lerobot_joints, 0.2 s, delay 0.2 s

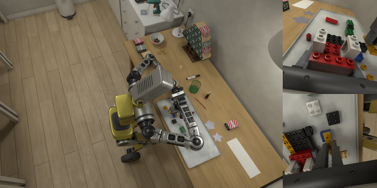R joints 99 32 -89 125 -81 86 -6, 315 -61 82, 0 7 -100, -99 -15 -1, 9. L joints 63 50 -86 114 122 -19 122, 401 -10 41, 14 -94 -31, -99 -15 0, 64. Torso joints 230. Base. Camera -115 -569 1454, 14 46 -88, 97 -24 2
{"right_j1.pos": 99.3, "right_j2.pos": 32.1, "right_j3.pos": -89.4, "right_j4.pos": 124.8, "right_j5.pos": -80.6, "right_j6.pos": 86.3, "right_j7.pos": -6.0, "right_grip.pos": 8, "left_j1.pos": 63.3, "left_j2.pos": 49.7, "left_j3.pos": -85.8, "left_j4.pos": 114.2, "left_j5.pos": 122.3, "left_j6.pos": -18.7, "left_j7.pos": 121.6, "left_grip.pos": 58, "t1.pos": 230.2, "forward.pos": 0.0, "left.pos": 0.0, "turn_left.pos": 0.0}

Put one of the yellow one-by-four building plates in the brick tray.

{"right_j1.pos": 96.5, "right_j2.pos": 27.6, "right_j3.pos": -96.3, "right_j4.pos": 131.6, "right_j5.pos": -87.8, "right_j6.pos": 83.5, "right_j7.pos": 4.9, "right_grip.pos": 0, "left_j1.pos": 63.3, "left_j2.pos": 49.8, "left_j3.pos": -85.8, "left_j4.pos": 114.2, "left_j5.pos": 122.3, "left_j6.pos": -18.6, "left_j7.pos": 121.5, "left_grip.pos": 49, "t1.pos": 229.6, "forward.pos": 0.0, "left.pos": 0.0, "turn_left.pos": 0.0}
